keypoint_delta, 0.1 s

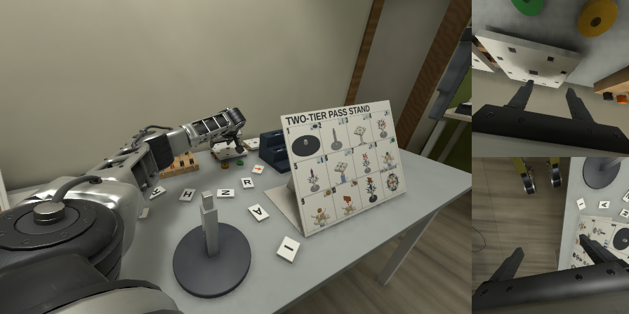R 263 52 160, 0 100 0, -67 0 74, 110. L -67 338 726, -30 71 64, -91 0 -42, 64. Base. Head 48 29. Camera 1156, 0 49 87, 100 0 0

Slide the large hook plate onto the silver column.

R500500500 L501503500500498502500498501 B500500500
